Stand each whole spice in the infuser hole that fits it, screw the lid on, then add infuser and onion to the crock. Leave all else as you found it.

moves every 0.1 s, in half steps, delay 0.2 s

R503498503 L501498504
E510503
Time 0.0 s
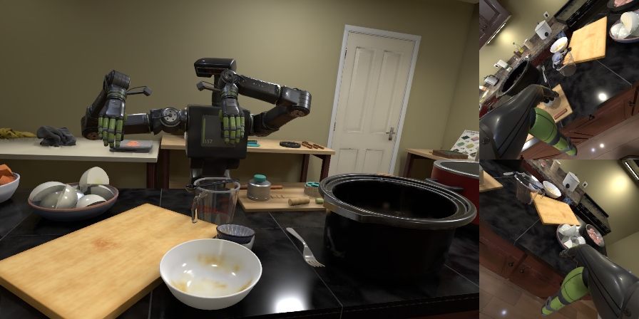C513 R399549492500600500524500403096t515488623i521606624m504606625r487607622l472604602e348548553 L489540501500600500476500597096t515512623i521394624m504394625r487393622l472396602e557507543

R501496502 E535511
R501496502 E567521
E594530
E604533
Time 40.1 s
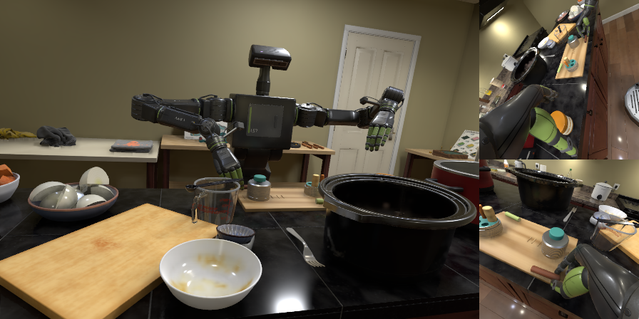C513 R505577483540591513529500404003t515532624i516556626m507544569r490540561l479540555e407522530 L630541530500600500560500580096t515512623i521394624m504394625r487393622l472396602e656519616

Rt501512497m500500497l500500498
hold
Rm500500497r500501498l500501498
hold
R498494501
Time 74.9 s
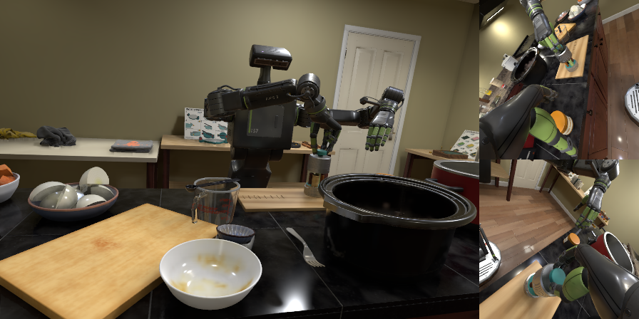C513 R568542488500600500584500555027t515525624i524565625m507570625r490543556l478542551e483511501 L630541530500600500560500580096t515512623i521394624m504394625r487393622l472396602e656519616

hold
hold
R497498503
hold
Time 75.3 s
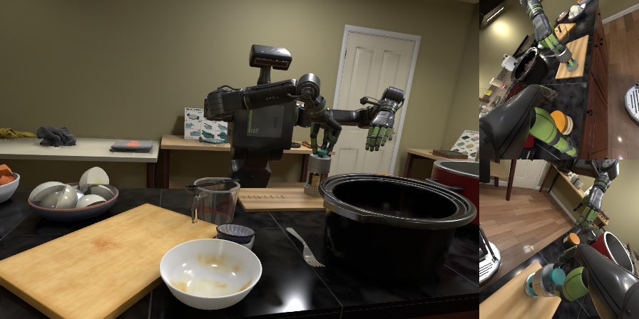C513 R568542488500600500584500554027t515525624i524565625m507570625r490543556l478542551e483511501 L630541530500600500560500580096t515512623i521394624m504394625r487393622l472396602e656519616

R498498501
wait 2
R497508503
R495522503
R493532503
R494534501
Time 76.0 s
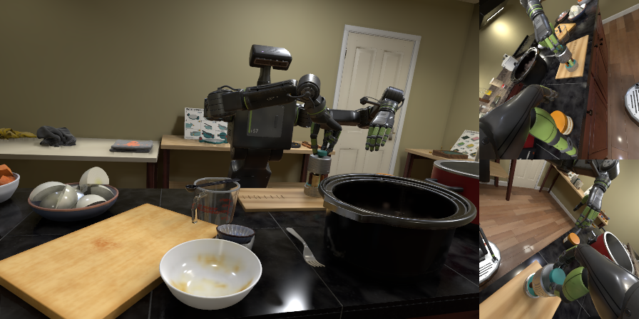C513 R569544488500600500584500554027t515525624i524565625m507570625r490543556l478542551e483513501 L630541530500600500560500580096t515512623i521394624m504394625r487393622l472396602e656519616

R496530501
R497526503
R497518503
R498512501
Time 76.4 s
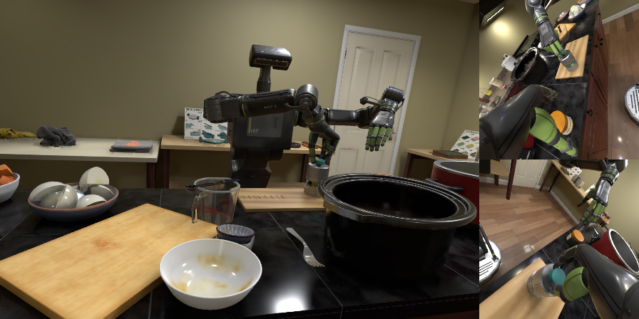C513 R568552488500600500584500554027t515525624i524565625m507570625r490543556l478542551e481517500 L630541529500600500560500580096t515512623i521394624m504394625r487393622l472396602e656519616

R498510501
R498508501
R495504503
hold
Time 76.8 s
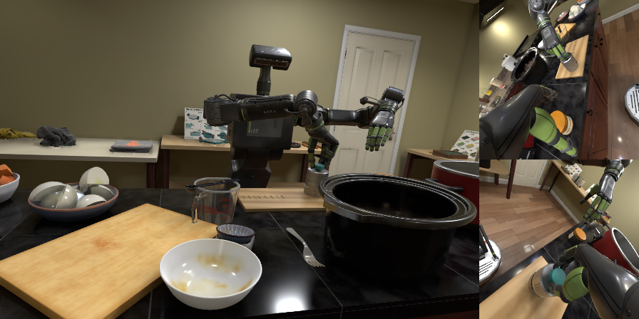C513 R568555488500600500584500554027t515525624i524565625m507570625r490543556l478542551e481519500 L630541530500600500560500580096t515512623i521394624m504394625r487393622l472396602e656519616

hold
hold
hold
R498500501500520500500
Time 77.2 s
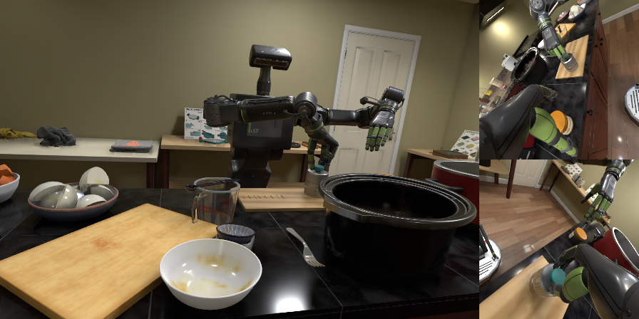C513 R568556488500600500584500554027t515525624i524565625m507570625r490543556l478542551e481519500 L630541530500600500560500580096t515512623i521394624m504394625r487393622l472396602e656519616

R500504500500558500500
R498508500500584500500
R498508500500592500500
R498510500500592500500t506533487i497485495m499482493
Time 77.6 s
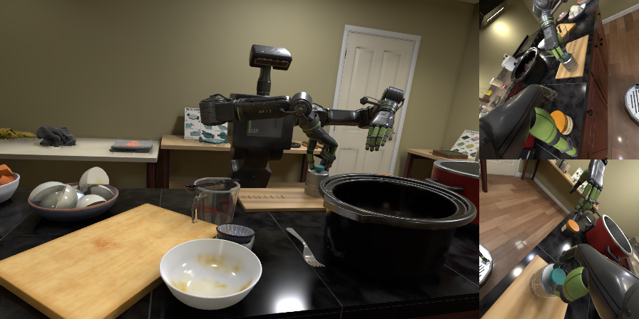C513 R569556488500600500598500520027t514525624i524565625m507570625r490543556l478542551e473517499 L630541530500600500560500580096t515512623i521394624m504394625r487393622l472396602e656519616

R499510498500592500500
R499512498500592500500
R497512495500594500500
R497512495501594502500
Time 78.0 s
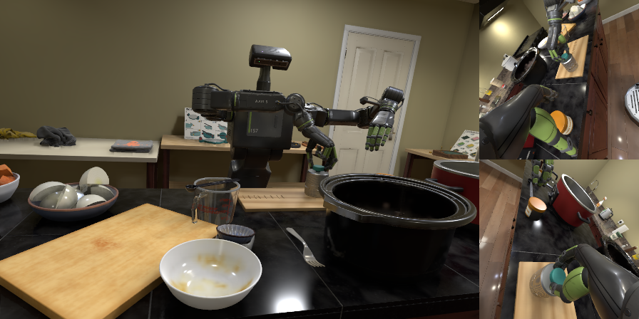C513 R569556488501600500588499453027t515525624i524565625m507570625r490543556l478542551e470507501 L630541530500600500560500580096t515512623i521394624m504394625r487393622l472396602e656519616

R495512495501594502500
R493512494500594502500
R493512494500594502500
R491512494500594502500
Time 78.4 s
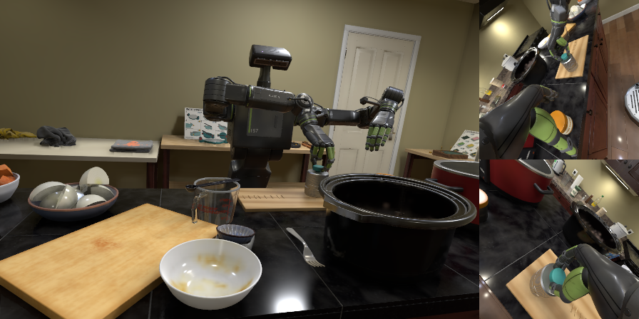C513 R570556487501600500537500407027t516525624i524565625m507569625r490543556l478542551e482502503 L630541530500600500560500580096t515512623i521394624m504394625r487393622l472396602e656519616

R491512494500594502500
R491510496501594502500
R490510498501594502500
R492512500501594502500
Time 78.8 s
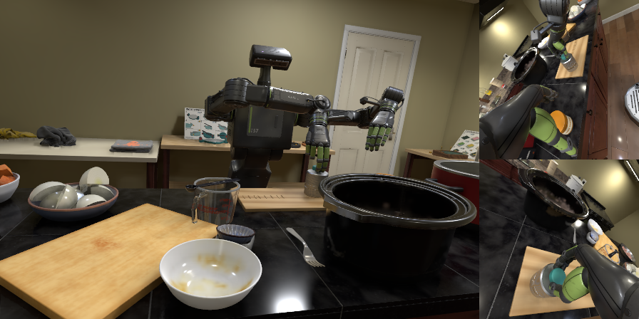C513 R569556486501600500468500405027t517525624i524565625m507569624r490543556l478542551e499503507 L630541530500600500560500580096t515512623i521394624m504394625r487393622l472396602e656519616

R492512500501592502500
R491510502501584502500
R491510504500550502500
R493510504500516500500
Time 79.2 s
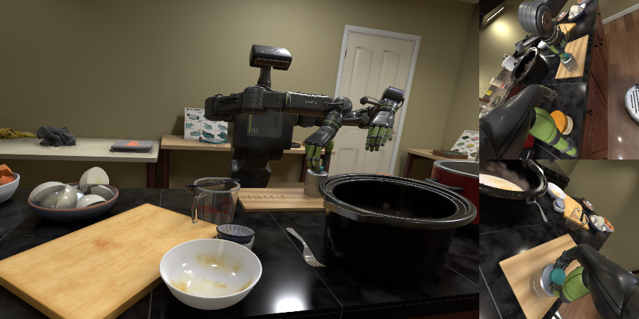C513 R568556485500600499414500450027t517525624i524565625m507569624r490543556l478542551e515506514 L630541530500600500560500580096t515512623i521394624m504394625r487393622l472396602e656519616

hold
hold
R495510503t502534487m499484495e513498507
hold
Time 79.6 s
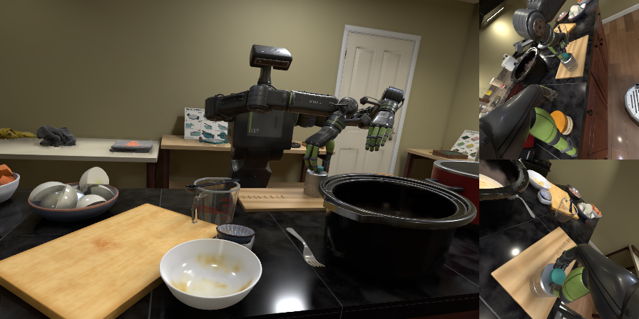C513 R568556485501600499412500452027t517525624i524565625m506569624r490543556l478542551e516505515 L630541530500600500560500580096t515512623i521394624m504394625r487393622l472396602e656519616

hold
R495496503t501519495i499492498m500491498
R495494503t500502500i500499500m500499500
Rt500498500i500502500m500501499
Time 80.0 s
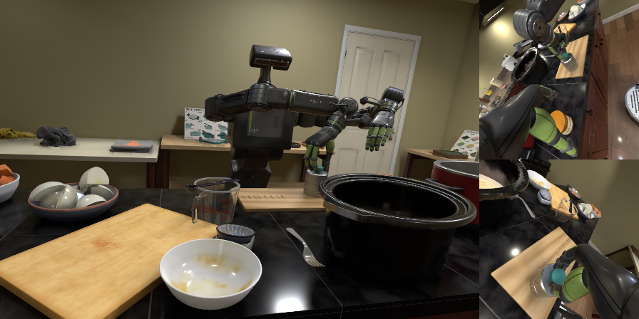C513 R568556485500600499412500452027t517525624i524565625m506569625r490543556l478542551e516504516 L630541530500600500560500580096t515512623i521394624m504394625r487393622l472396602e656520616

R497496505500496500500t500496500i500504500m500504499
R497496505500476500500t500492500i500510500m501509500r500499502l500499501
R497498505502452500500t499489500i500513500m501511501r500498504l500498504
R497500505502426500500t499493500i500509500m500506501r501497505l501497504
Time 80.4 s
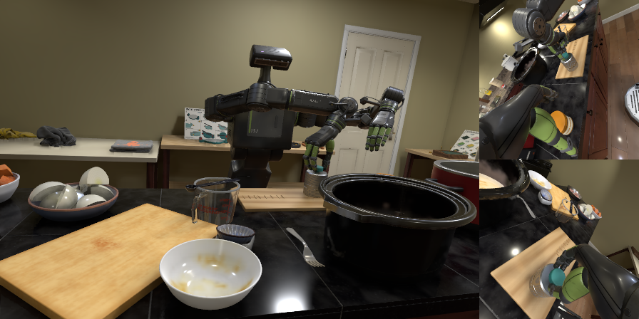C513 R568556486500600500416500445037t517520624i524571625m506574624r490543556l478542551e514503515 L630541530500600500560500580096t515512623i521394624m504394625r487393622l472396602e656519616

R497498503502406500500t499498500m500501500r500499506l501499505
R495498503500398500500t499501500m500499500r500500504e421510459
R497498503500396498500r500500504l500500503
R497498503500396498500r500500502
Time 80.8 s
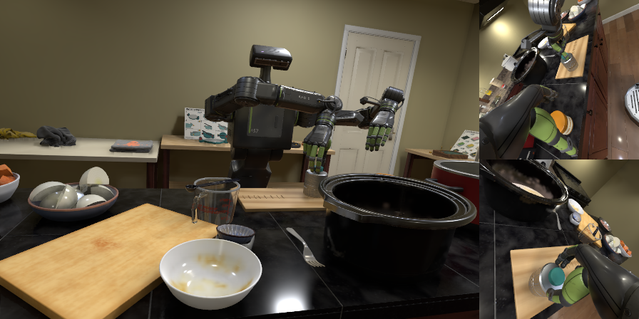C513 R568556486499600501468500405051t516513624i524579625m506579625r490541563l478540556e499501507 L630541530500600500560500580096t515512623i521394624m504394625r487393622l472396602e656519616

R497498503500396500500r500500502l500500502
R497498503502396499500e416520481
R495498503502396499500l501500501
R495498503500402498500
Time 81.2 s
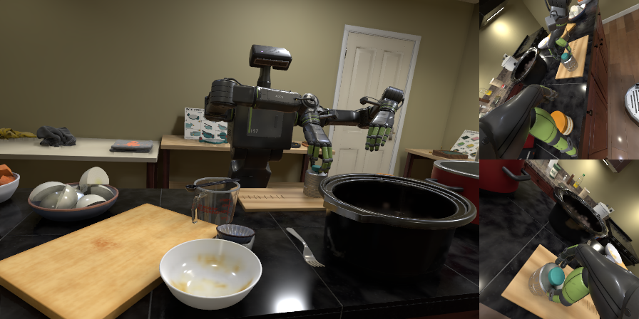C513 R568556487499600501546501411051t515514624i524579625m506579625r490541565l478539559e480505502 L630541530500600500560500580096t515512623i521394624m504394625r487393622l472396602e656519616

R496498501500410498500
R498498500502414499500
R498498500502416499500
R498498501502416499500
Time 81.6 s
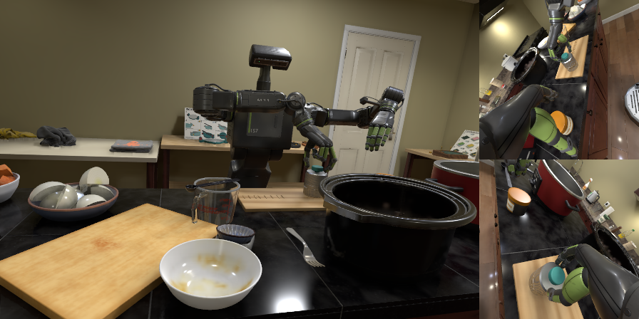C513 R568556487499600500593501462051t515514624i524579625m506579625r490541566l479539559e469512500 L630541530500600500560500580096t515512623i521394624m504394625r487393622l472396602e656519616

R496500501502412499500e529526498
R496500501500410498500
R498498501499422498500
R497502503500438498500
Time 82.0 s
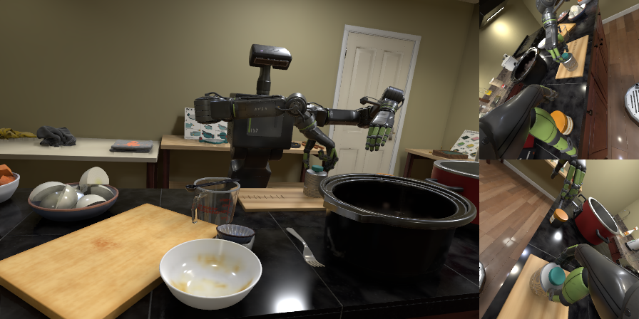C513 R567556486499600501596501527050t515514624i524579625m506579625r490541566l479539559e475519499 L630541530500600500560500580096t515512623i521394624m504394625r487393622l472396602e656518617

R498498501500462500500
R496498501500486500500
hold
hold
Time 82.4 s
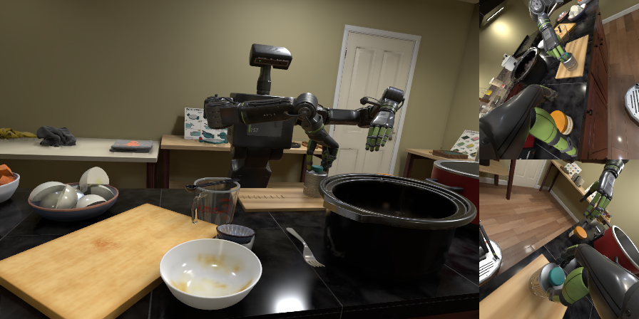C513 R568556487500600501584500555050t515514624i524579625m506579625r490541566l479539559e482521500 L630541530500600500560500580096t515512623i521394624m504394625r487393622l472396602e656518617

hold
hold
hold
R498498501
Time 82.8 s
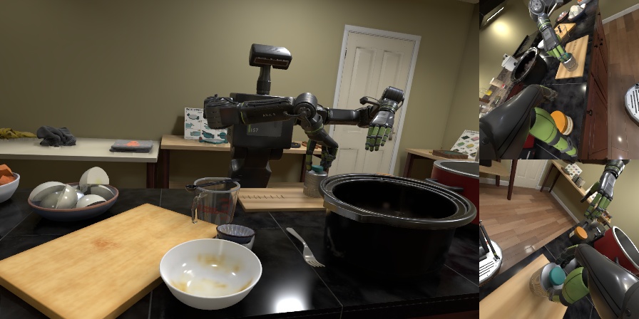C513 R567556486500600501584500555050t515514624i524579625m506579625r490541566l479539559e482521500 L630541530500600500560500580096t515512623i521394624m504394625r487393622l472396602e656518617

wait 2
Rt500505500i500495500m500495500
hold
Rt500505500i500495500m500495500
R498498501t500504500i500495500m500495500
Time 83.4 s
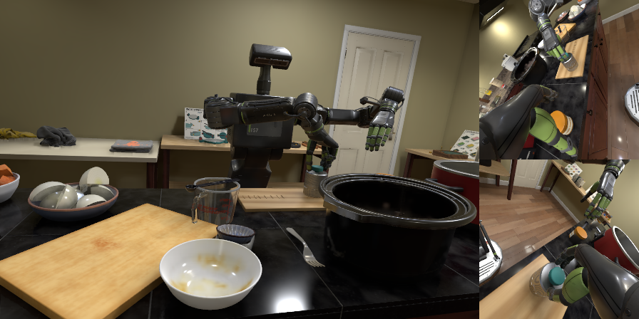C513 R567556486499600501584500555044t515517624i524576625m506576625r490541566l479539559e482521500 L630541530500600500560500580096t515512623i521394624m504394625r487393622l472396602e656518617

Rt499504500i500495500m500495500
Rt499504500i500496500m500495500
Rt500504500i500496500m500499500
Rt500504500i500495500
